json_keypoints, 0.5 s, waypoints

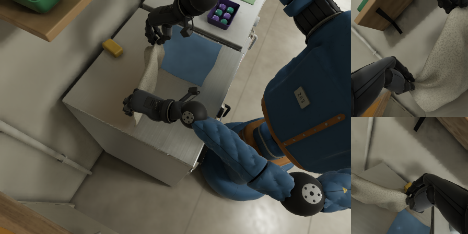R 539 -357 1085, 0 -1 -100, 75 -66 1, 0, tips 18 46 120, 25 63 125, 6 61 124, -13 55 121. L 667 -194 1006, 35 -28 -89, -70 56 -45, 0, tips 15 -38 125, 24 -54 126, 6 -53 126, -13 -48 121. Camera 694 107 1618, -21 -34 -92, -94 32 9
{"right": {"points": [539.0, -356.4, 1205.2, 531.6, -350.7, 1085.1, 546.6, -363.9, 1085.2], "thumb": [17.5, 46.2, 119.7], "index": [24.9, 62.7, 125.0], "middle": [5.6, 60.6, 124.2], "ring": [-13.3, 55.3, 120.8]}, "left": {"points": [625.8, -159.9, 1113.2, 660.5, -188.2, 1001.5, 674.4, -199.4, 1010.4], "thumb": [15.2, -37.6, 124.6], "index": [24.1, -54.4, 125.8], "middle": [5.6, -53.4, 126.3], "ring": [-12.6, -47.9, 121.4]}}

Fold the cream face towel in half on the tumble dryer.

{"right": {"points": [539.1, -356.4, 1205.2, 531.8, -350.7, 1085.1, 546.8, -363.9, 1085.3], "thumb": [21.0, 66.1, 109.5], "index": [22.9, 41.9, 116.8], "middle": [5.6, 52.3, 120.5], "ring": [-13.5, 55.7, 120.8]}, "left": {"points": [625.8, -159.7, 1113.3, 660.5, -188.1, 1001.5, 674.4, -199.3, 1010.5], "thumb": [22.1, -76.1, 105.3], "index": [21.9, -31.5, 114.5], "middle": [5.6, -39.9, 118.4], "ring": [-12.2, -48.5, 121.3]}}
